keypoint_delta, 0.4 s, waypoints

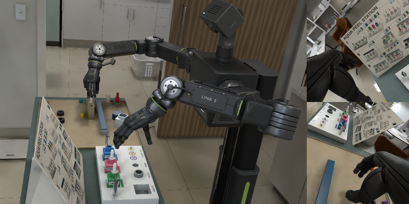R -195 677 1619, 12 99 -2, -21 0 -98, 36, tips 13 15 104, 20 64 105, 5 64 105, -8 34 56, -18 32 50. L 1 547 971, 0 100 0, 97 0 23, 81, tips 13 10 103, 18 -89 104, 3 -90 105, -11 -90 102, -24 -88 86. Base. Camera 836, 4 39 92, 99 -11 0

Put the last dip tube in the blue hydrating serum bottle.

R489515586477501499468501510t500500500i500500500m500500500r500501500l500500500 L500500500 B500500500
